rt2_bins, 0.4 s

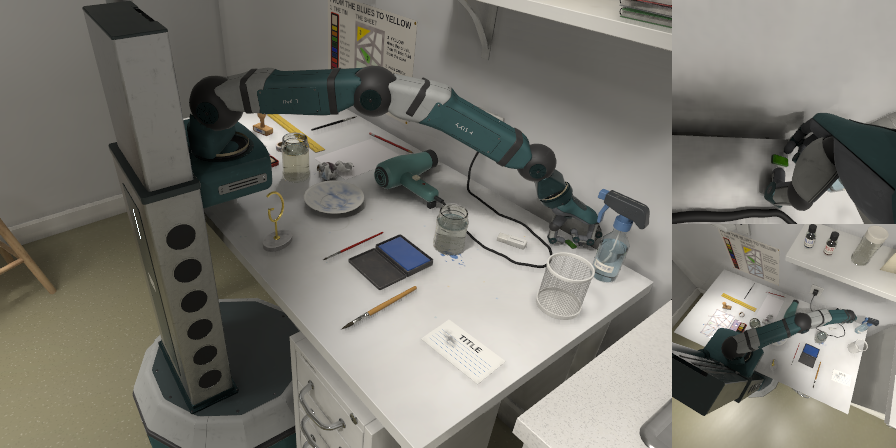R 640 -538 -1, 0 -5 -100, 76 -66 3, 15, tips 17 26 107, 17 68 108, 7 43 74. Base. Camera -299 -1043 717, 44 69 -58, 85 -53 1

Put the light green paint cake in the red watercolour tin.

0 128 128 126 128 128 128 214 128 128 128 128 128 128 128 128 128 128 128 128
